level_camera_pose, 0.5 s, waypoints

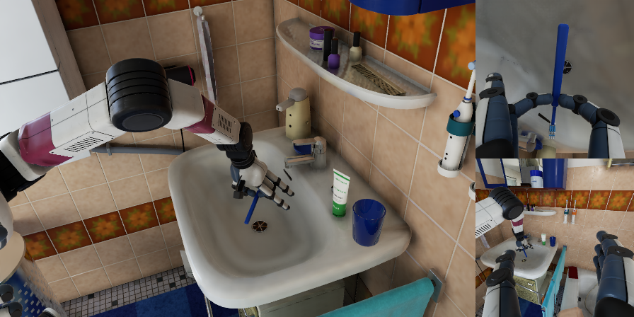R -293 311 273, 83 7 56, 56 -10 -82, 126, tips 0 -75 145, 23 74 147, 0 74 147, -23 74 147. L -13 701 818, 19 97 18, -91 10 40, 6, tips 0 14 128, 23 -87 141, 0 -10 130, -23 -87 141. Camera 846, -6 57 82, 100 10 0
R427578318583507556556490418126t500500500i500500500m500500500r500500500 L497675455519597518409510540006t500500500i500500500m500500500r500500500

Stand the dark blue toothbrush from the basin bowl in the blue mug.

L512653440543583535425511565000t500493497m500511494
